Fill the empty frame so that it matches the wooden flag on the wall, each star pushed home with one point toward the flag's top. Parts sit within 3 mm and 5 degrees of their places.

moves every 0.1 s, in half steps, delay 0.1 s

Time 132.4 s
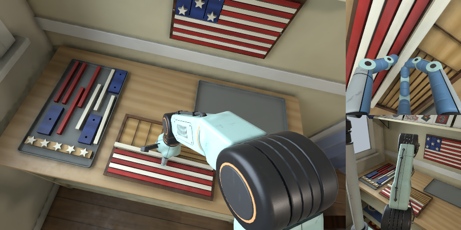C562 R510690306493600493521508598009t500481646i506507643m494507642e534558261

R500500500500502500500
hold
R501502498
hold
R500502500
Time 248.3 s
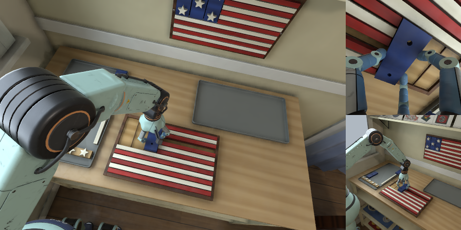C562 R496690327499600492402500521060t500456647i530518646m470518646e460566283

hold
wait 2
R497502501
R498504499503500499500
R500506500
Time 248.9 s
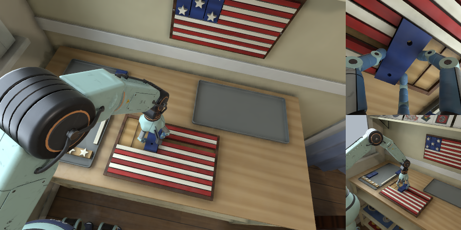C562 R496691327499600493402501521060t500456647i530518646m470518646e460566283

hold
hold
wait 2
R499500497
hold
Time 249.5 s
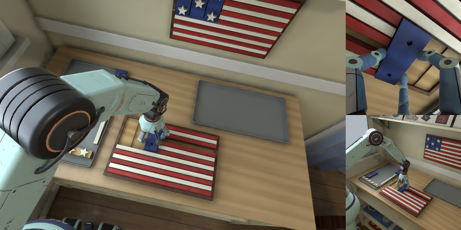C562 R496691327499600494402500521060t500456647i530518646m470518646e460566283

hold
hold
R499502502
R499504502
R499504502
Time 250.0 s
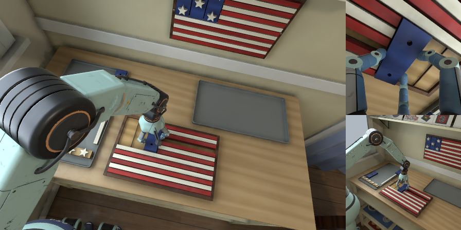C562 R496692327499600494402500521060t500456647i530518646m470518646e460566283

hold
R500502500
hold
R500500500
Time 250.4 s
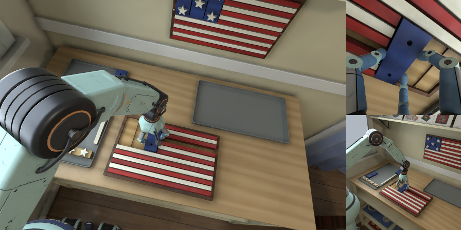C562 R496692327499600494402500521060t500456647i530518646m470518646e460566284

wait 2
R500500500503500499500
R500502500504500501500
R500502500504500501500
R501502498504500498500
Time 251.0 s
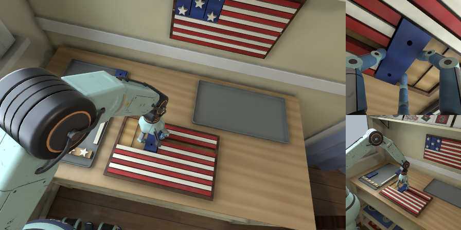C562 R496692327499600496402500521060t500456647i530518646m470518646e460566283

R500502500504500498500
R500502500504500501500
R500502500504500501500
R500502500i499493499m500493499
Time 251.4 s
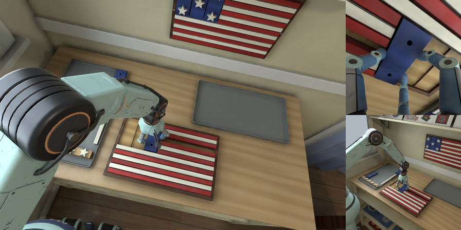C562 R496693327500600499402500521060t500456647i531518646m470518646e460565283

R500502500501500498500
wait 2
Rt500509498i499496499m501496499
Rt500503500i500498500m500498500
Rt500499500i501500500m499500500
Rt500497500i503501500m497501500
Rt500495500i505502500m495502500
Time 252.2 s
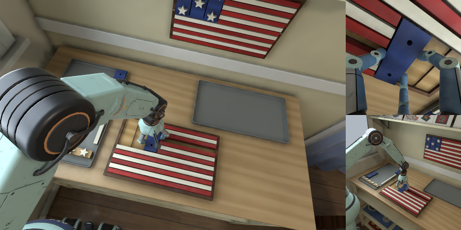C562 R496693327500600500402500521062t500455647i531519646m470519646e460565283

Rt500493499i511506500m488506500
Rm489505500
Rt500498500i506503501m493503501
Rt500502500i502501500m498501500
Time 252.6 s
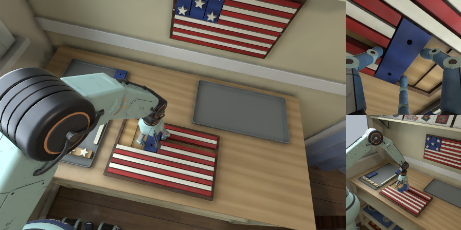C562 R496693327500600500402500521082t500448646i541524646m459524646e460565283

Rt500504500
hold
hold
R498498499
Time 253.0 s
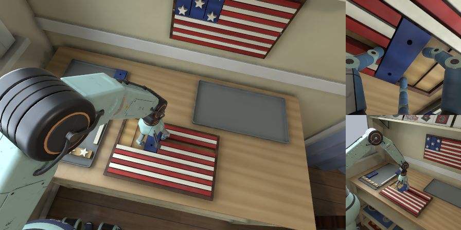C562 R496693327500600500402500521081t500451646i541524646m458524646e460565283

hold
hold
hold
R502494501
R502486501
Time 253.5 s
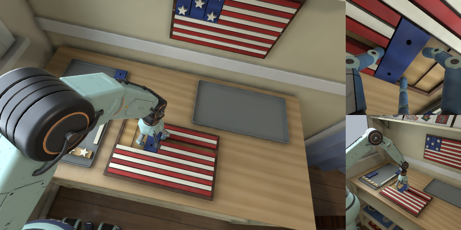C562 R496693327500600500402500521081t500451646i541524646m458524646e460565282

R500478500
R494472501
R473466504
R451462508
